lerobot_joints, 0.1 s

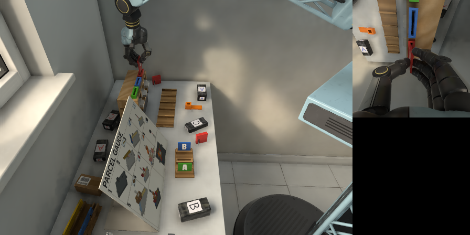R joints -26 63 -11 59 1 54 -26, 920 276 288, 13 -13 -98, 69 73 0, 0, tips 0 -12 175, 30 9 178, 0 10 178, -30 10 178. Torso joints 732. Base. Camera 17 814 840, 57 -48 -67, -65 -76 0
{"j1.pos": -26.0, "j2.pos": 63.2, "j3.pos": -11.4, "j4.pos": 58.6, "j5.pos": 0.9, "j6.pos": 54.2, "j7.pos": -25.8, "grip.pos": 0, "thumb_x.pos": 0.0, "thumb_y.pos": -12.3, "thumb_z.pos": 175.2, "index_x.pos": 30.3, "index_y.pos": 9.4, "index_z.pos": 177.9, "middle_x.pos": 0.0, "middle_y.pos": 10.0, "middle_z.pos": 177.8, "ring_x.pos": -30.3, "ring_y.pos": 10.0, "ring_z.pos": 177.7, "t1.pos": 731.5, "forward.pos": 0.0, "left.pos": 0.0, "turn_left.pos": 0.0}

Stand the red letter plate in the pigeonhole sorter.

{"j1.pos": -25.5, "j2.pos": 62.7, "j3.pos": -10.9, "j4.pos": 59.3, "j5.pos": 1.4, "j6.pos": 53.1, "j7.pos": -26.3, "grip.pos": 0, "thumb_x.pos": 0.0, "thumb_y.pos": 9.5, "thumb_z.pos": 164.0, "index_x.pos": 30.3, "index_y.pos": -2.5, "index_z.pos": 172.4, "middle_x.pos": 0.0, "middle_y.pos": -2.0, "middle_z.pos": 172.2, "ring_x.pos": -30.3, "ring_y.pos": -2.9, "ring_z.pos": 171.8, "t1.pos": 731.6, "forward.pos": 0.0, "left.pos": 0.0, "turn_left.pos": 0.0}
